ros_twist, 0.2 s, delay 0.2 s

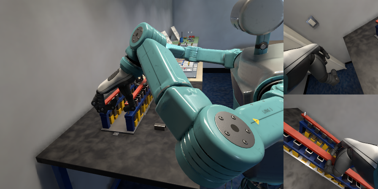R 596 -178 150, -6 11 -99, 100 -3 -6, 9, tips 17 30 107, 18 62 108, 6 45 62. L 524 296 252, 1 0 -100, -94 -34 -1, 28, tips 16 -17 107, 17 -76 108, 6 -44 74. Base. Camera 301 709 502, 29 -87 -39, -96 -28 -8

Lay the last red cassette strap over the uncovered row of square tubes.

right_twist: {linear: {x: -0.008, y: 0.001, z: -0.004}, angular: {x: -0.01, y: 0.00, z: -0.03}}
right_gripper: {position: 0.000}
right_thumb: {thumb_x: 0.000, thumb_y: 0.000, thumb_z: 0.000}
right_index: {index_x: 0.000, index_y: 0.000, index_z: 0.000}
right_middle: {middle_x: 0.000, middle_y: 0.000, middle_z: 0.000}
left_twist: {linear: {x: 0.000, y: 0.000, z: 0.000}, angular: {x: 0.00, y: 0.00, z: 0.00}}
left_gripper: {position: 0.028}
left_thumb: {thumb_x: 0.000, thumb_y: 0.000, thumb_z: 0.000}
left_index: {index_x: 0.000, index_y: 0.000, index_z: 0.000}
left_middle: {middle_x: 0.000, middle_y: 0.000, middle_z: 0.000}
cmd_vel: {linear: {x: 0.000, y: 0.000}, angular: {z: 0.00}}
